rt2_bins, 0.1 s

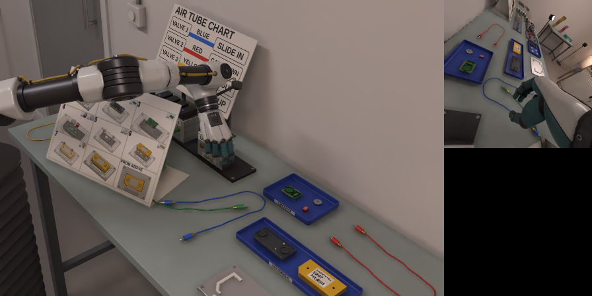R 322 -682 986, 4 -5 -100, -74 -67 0, 27, tips 15 26 124, 24 67 125, 6 67 125, -10 41 65, -22 40 58. Base. Camera -916 -1085 1858, 80 26 -54, 33 -94 4

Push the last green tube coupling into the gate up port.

0 127 127 128 128 128 127 185 128 128 128 128 128 128 128 128 128 128 128 128 128 128 129 128 128 128
